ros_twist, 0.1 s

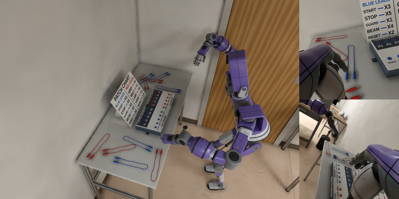R 292 -380 419, 16 21 -96, 58 77 27, 96, tips 15 -12 123, 21 106 124, 4 106 125, -13 107 122. L 567 225 182, -7 -39 -92, -99 17 0, 47, tips 15 -4 123, 15 -89 124, 6 -44 74, -10 -40 66. Base. Camera 666 1121 1466, 2 -71 -70, -100 -2 -1

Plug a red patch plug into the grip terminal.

right_twist: {linear: {x: 0.000, y: 0.000, z: 0.000}, angular: {x: 0.00, y: 0.00, z: 0.00}}
right_gripper: {position: 0.096}
right_thumb: {thumb_x: 0.000, thumb_y: 0.000, thumb_z: 0.000}
right_index: {index_x: 0.000, index_y: 0.000, index_z: 0.000}
right_middle: {middle_x: 0.000, middle_y: 0.000, middle_z: 0.000}
right_ring: {ring_x: 0.000, ring_y: 0.000, ring_z: 0.000}
left_twist: {linear: {x: 0.066, y: 0.089, z: -0.233}, angular: {x: -0.20, y: 0.06, z: -0.10}}
left_gripper: {position: 0.047}
left_thumb: {thumb_x: 0.000, thumb_y: 0.000, thumb_z: 0.000}
left_index: {index_x: 0.000, index_y: 0.000, index_z: 0.000}
left_middle: {middle_x: 0.000, middle_y: 0.000, middle_z: 0.000}
left_ring: {ring_x: 0.000, ring_y: 0.000, ring_z: 0.000}
cmd_vel: {linear: {x: 0.000, y: 0.000}, angular: {z: 0.00}}
